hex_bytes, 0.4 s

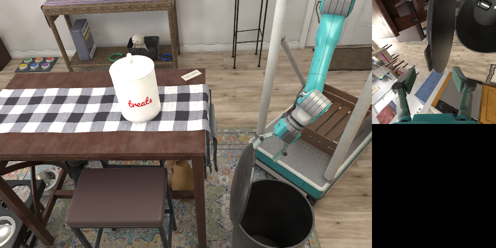R 226 816 671, -59 80 -14, 80 54 -26, 76. Camera 1815, -5 70 71, 100 7 0

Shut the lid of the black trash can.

8407E49D17D6832840352
